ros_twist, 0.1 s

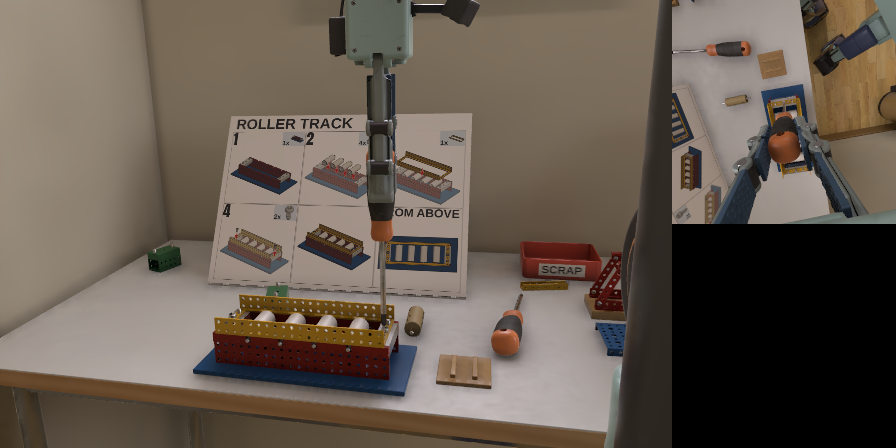R 393 98 229, 0 0 -100, -93 37 0, 31. Base. Camera -208 274 347, 95 -19 -26, -21 -98 -3

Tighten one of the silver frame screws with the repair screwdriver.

twist: {linear: {x: -0.001, y: 0.001, z: 0.003}, angular: {x: -0.03, y: -0.03, z: 2.12}}
gripper: {position: 0.022}
cmd_vel: {linear: {x: 0.000, y: 0.000}, angular: {z: 0.00}}
